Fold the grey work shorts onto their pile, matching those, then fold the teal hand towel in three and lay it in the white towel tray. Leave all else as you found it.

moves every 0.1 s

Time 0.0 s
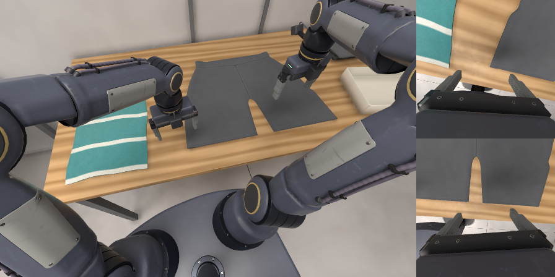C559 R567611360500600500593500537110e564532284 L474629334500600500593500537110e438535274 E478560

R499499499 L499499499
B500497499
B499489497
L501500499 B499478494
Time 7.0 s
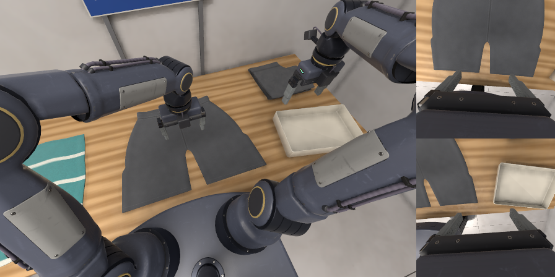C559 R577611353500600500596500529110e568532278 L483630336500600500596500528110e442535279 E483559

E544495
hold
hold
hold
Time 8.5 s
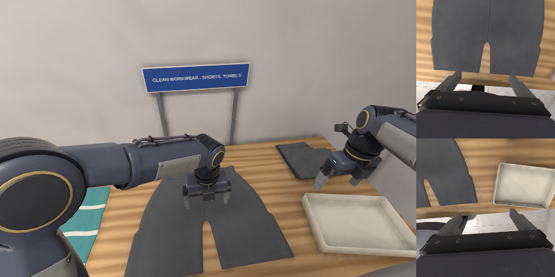C539 R594616335500600500599500513110e574538262 L498635333500600500599500513110e449541283 E492539

hold
hold
hold
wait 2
E500510
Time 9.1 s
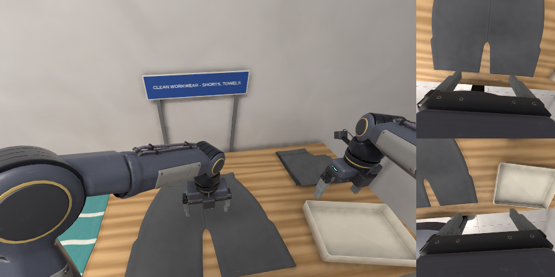C538 R594617335500600500599500513110e574538262 L498636332500600500599500513110e449542282 E492538

E500534
E500561
E500576
E500568
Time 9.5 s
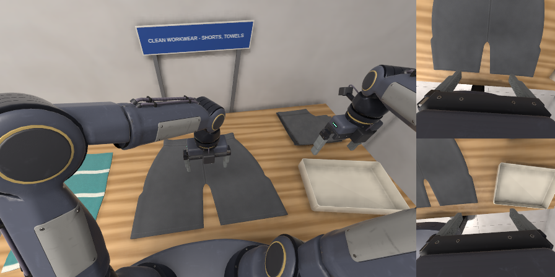C551 R594613338500600500599500513110e574534265 L498631335500600500599500513110e449537285 E492552

hold
hold
hold
hold
hold
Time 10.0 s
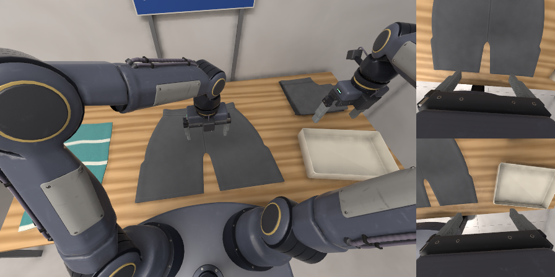C558 R594611340500600500599500514110e574532267 L498630337500600500599500513110e449536287 E492558

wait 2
R497502503501500500500 L496501498
R494506510503500500496 L493503496500500500495
R489512520505500501500 L487507494
R484517530507500501493 L482510492499500500491
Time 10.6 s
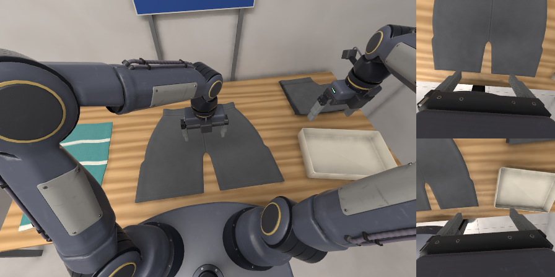C558 R592614345499600504599500513106e574533269 L495632336500600500599500513110e448535286 E492558

R480523538508500501500 L478512490
R478526543510500501496 L475513488499500499486
R478527545511500501500 L474515488
R478526544511500501496 L474514489499500500496
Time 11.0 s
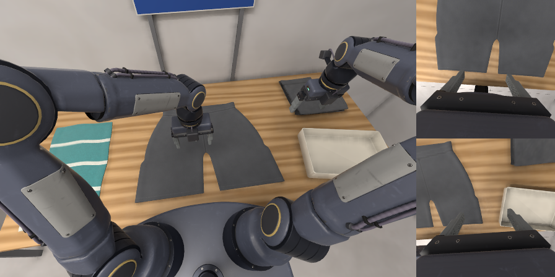C558 R584625362498599516599500513099e577535281 L486637332501600498599500513096e442535284 E492558

R477527546511500501500 L474515488
R477527546511501501497 L474515488499500500495
R478527545511501502500 L474514488
R479526544511500502497 L474514488499500500497
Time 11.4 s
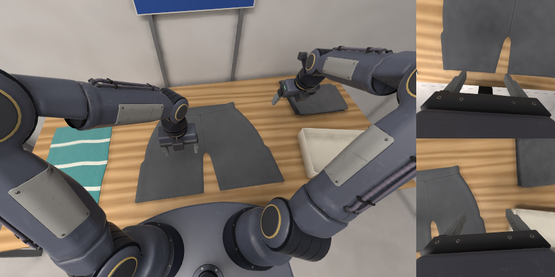C558 R575637382496595531599500512092e578541296 L475644327501600497599500513087e437534282 E492558

R480524541510500501500 L477513489499501500500
R483520535509500500500 L481511491499501500500
R488513524507500500500 L486507493499500500500
R493507515505500501500 L491504495
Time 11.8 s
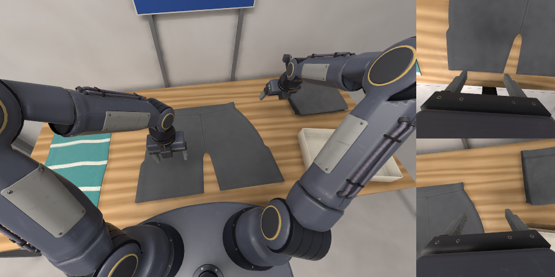C558 R568646397495591542599500513089e576547308 L467649323501600495599500512084e434534282 E492558

R497503506 L495502497
R499501501501500500503 L498501499500500500503
hold
L500499499
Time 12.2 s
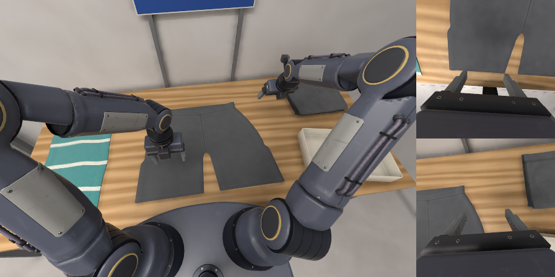C558 R567647399494590544599500513089e576548310 L466650323501600495599500513084e434534282 E492558

hold
R500498499500500500503 L500499499500500500496
R500498499500500500496
hold
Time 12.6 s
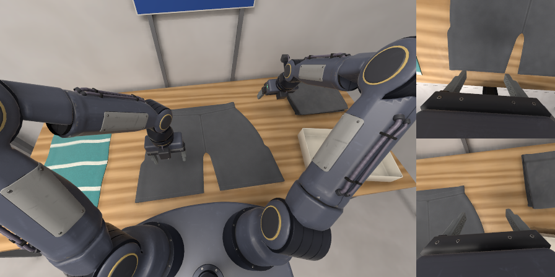C558 R567647399494590544599500513092e576548310 L466649323501600495599500512087e434534282 E492558

L499500499500500500505
L499500499500500500514
hold
L500499499
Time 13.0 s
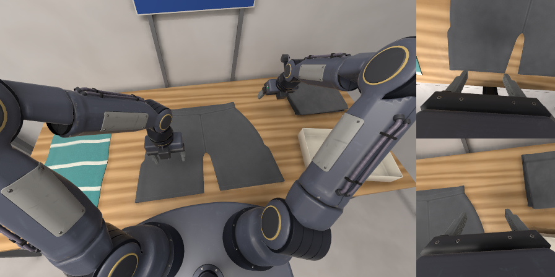C558 R567647399494590544599500513088e576548310 L466650323501600495599500512086e434534282 E492558

L500499499500500500496
R499499498 L500498498
R499498498
L499499498
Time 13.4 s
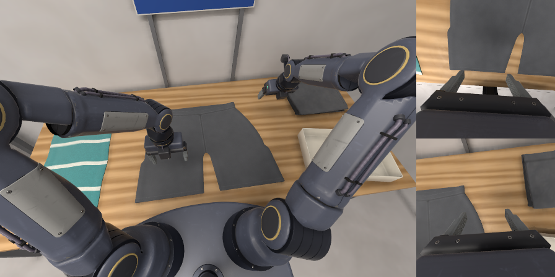C558 R567647399494590544599500513088e576548310 L466649323501600495599500512096e434534282 E492558

hold
hold
hold
hold
R493500500 L498501498
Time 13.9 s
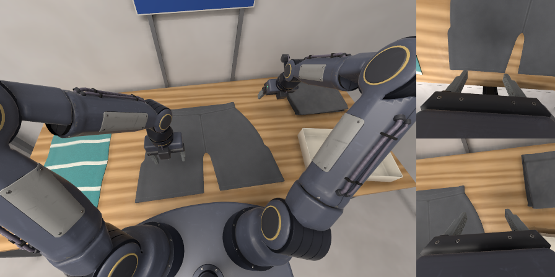C558 R567647399494590544599500513088e576548310 L466649323501600494599500512082e434534282 E492558

R485501501500500500503 L495502497500500500503
R473502503 L490504495
R462503505500500500495 L487505493500500500496
R452504506 L484507491
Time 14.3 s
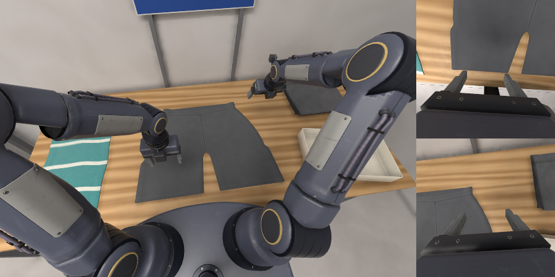C558 R554648401494590543599500513091e570548313 L462651321500600494599500513085e432534281 E492558

R448504507500500500489 L483508491500500500491
R447505507 L483508491
R447506507500500500497 L482508491499500500500
R450507507 L483508491
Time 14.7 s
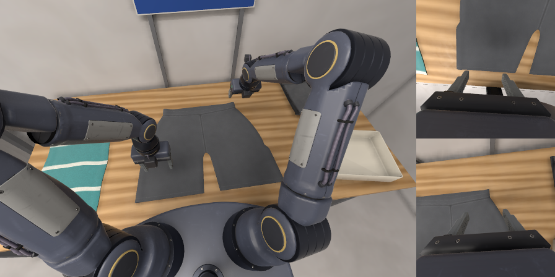C558 R532651405494590543599500513078e556549319 L454655318501600493599500513076e430534280 E492558

R451507507501500500497 L484509491499500500495
R452507506 L485509492
R455507506 L485508492
R457507506500500500500 L487508493500500500500
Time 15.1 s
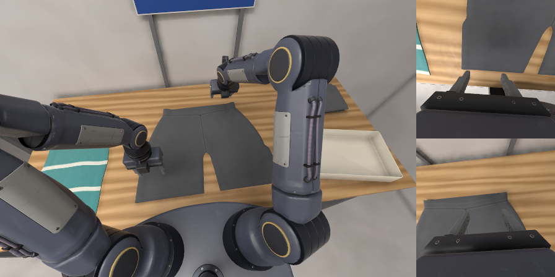C558 R514654407494590544599500513075e541553324 L449659315501600493599500513071e427535280 E492558

R458507505500500500495 L488509493499500500496
R460508505 L488509493
R461509505 L488509493
R463509505 L490509494500500500500
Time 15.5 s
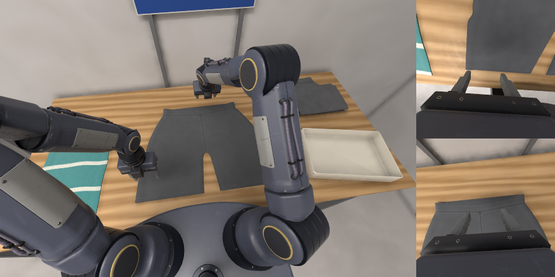C558 R495658410495590543599500512070e529559328 L443663312501600492599500513067e426536282 E492558

R464509504500500500495 L491509494499500500495
R467509504e480519507 L492508494
R469509504e482519507 L492508495
R471509504e482520506 L493509496500500500500
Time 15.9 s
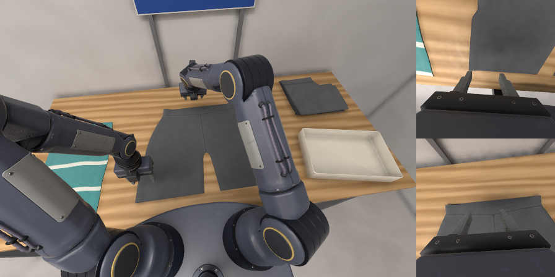C558 R481663413495590543599500512065e519567330 L439667310501600491599500513062e425538284 E492558

R472509503501500500495 L494509496499500500500
R474510502 L495509496
R476510502 L496509496500500500503
R479510502 L497509497
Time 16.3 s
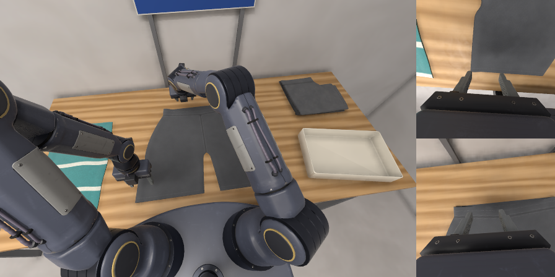C558 R470667414495590543599499512060e512575331 L437671309502599490599500513062e424540288 E492558

R479510502 L497509497
R480511502 L497510497
R481512501 L497510496500500500503
R482512501 L497509496500500500495
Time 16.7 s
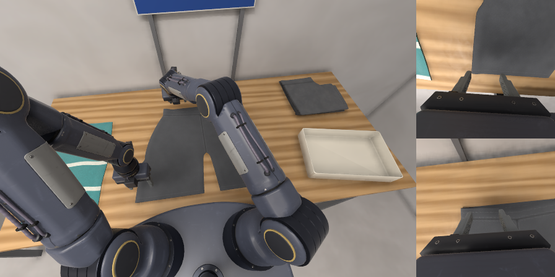C558 R461672415495590543599499512060e506583332 L435676308502599490599500513065e424542292 E492558

R483512501 L497509497
R484513501 L498510497
R485514501 L498510498500500500505
R487514501 L498510498
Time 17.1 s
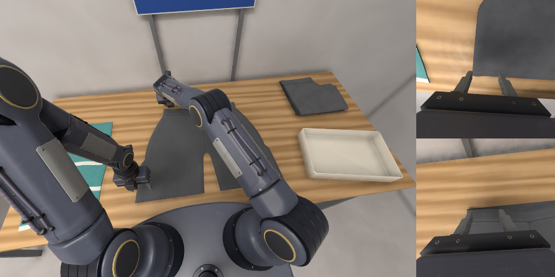C558 R454678416495590543599499512060e501593333 L434680307502599490599499513060e424545297 E492558

R489513501 L499509498
R491512500 L500508498
R494511499 L501507499
R496508499 L501505499
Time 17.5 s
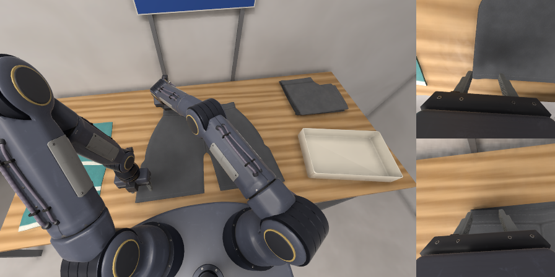C558 R450684416495590544599499512060e498602333 L434684307502599490599499513060e425548301 E492558

R499504500 L501503499
R500501500
hold
hold
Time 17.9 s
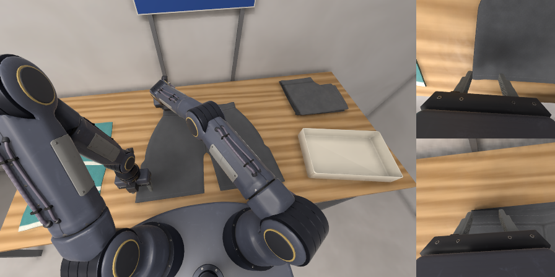C558 R450685417495590544599500512060e498605333 L434685307502599490599499513060e425549302 E492558

hold
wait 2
R503499498 L501500500
hold
hold
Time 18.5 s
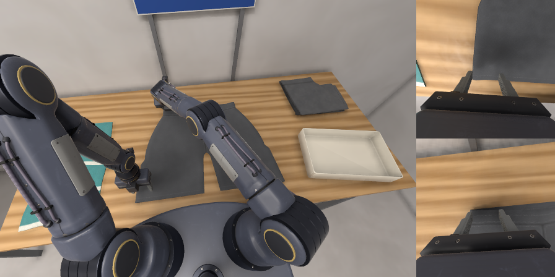C558 R450685417495590544599499512060e498604333 L434685307502599490599499513060e425549303 E492558

L502499499
hold
L501500499
R501503499 L501504499
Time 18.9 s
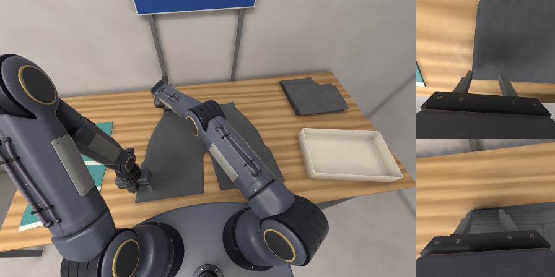C558 R450685417495590544599500512060e498604333 L434685307502599490599499513060e426549303 E492558

R501508499 L503509500
R501512498 L504511500
R501511498 L504511500
R501508498 L503509499
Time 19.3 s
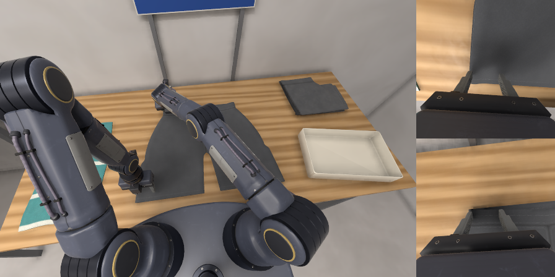C558 R450689416495590544599499512060e498607333 L435689307502599490599499513060e428553308 E492558

R501507498 L503506499
R501505498 L502504499
R501503499 L501502500
R501502499 L500502499
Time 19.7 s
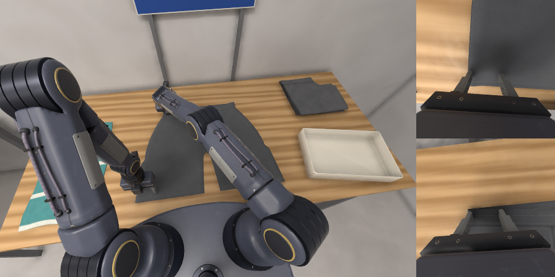C558 R450692416495590544599499512060e497609333 L435692307502599490599499513060e429555310 E492558

R501503498
R501502498 L501501499
R501502499 L501501499
R501503499 L501502499
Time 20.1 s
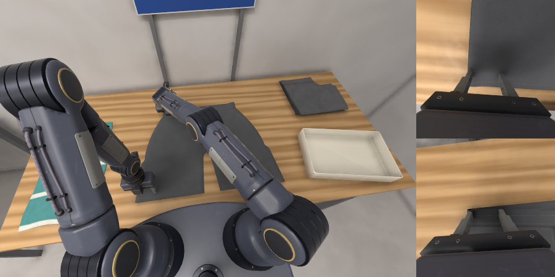C558 R450693416495590544599500512060e497610333 L435692307502599490599499513060e430556311 E492558

L501502500
L501502500
R501503498
L500501499
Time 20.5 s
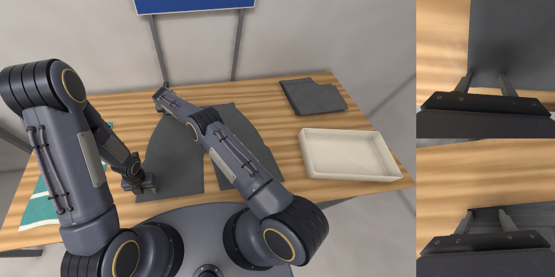C558 R450693417495590544599500512060e497611333 L435693307502599490599499513060e430557312 E492558

L500502500
L501502500
hold
L501502499
